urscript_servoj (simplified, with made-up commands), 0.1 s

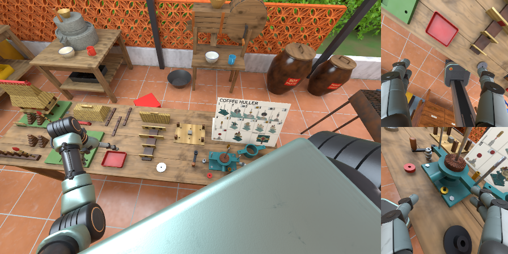R joints -39 22 64 164 -36 -82, 214 -372 814, 81 21 -55, 41 -87 28, 102, tips 0 -61 146, 12 59 147, -12 59 147. L joints 24 0 79 0 -103 90, 545 237 1011, 0 0 -100, 0 -100 0, 126, tips 0 75 145, 12 -74 147, -12 -74 147. Torso joints 933. Base. Head -26 57. Camera 115 -31 1680, 48 -23 -84, -44 -90 0
right: servoj([-0.6784, 0.3857, 1.1227, 2.8624, -0.6222, -1.4312])
right: rq_move(48)
right: set_thumb([0.000, -0.061, 0.146])
right: set_index([0.012, 0.059, 0.147])
right: set_middle([-0.012, 0.059, 0.147])
left: servoj([0.4268, -0.0013, 1.3765, -0.0022, -1.8041, 1.5707])
left: rq_move(0)
left: set_thumb([0.000, 0.075, 0.145])
left: set_index([0.012, -0.074, 0.147])
left: set_middle([-0.012, -0.074, 0.147])
set_torso([0.933])
set_base([0.000, 0.000, 0.0000])
set_head([-0.4516, 1.0017])

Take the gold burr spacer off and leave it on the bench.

right: rq_move(78)
right: set_thumb([0.000, -0.055, 0.146])
right: set_index([0.012, 0.048, 0.147])
right: set_middle([-0.012, 0.047, 0.147])
left: servoj([0.4260, -0.0016, 1.3781, -0.0025, -1.8047, 1.5707])
set_base([0.000, 0.000, 0.0003])
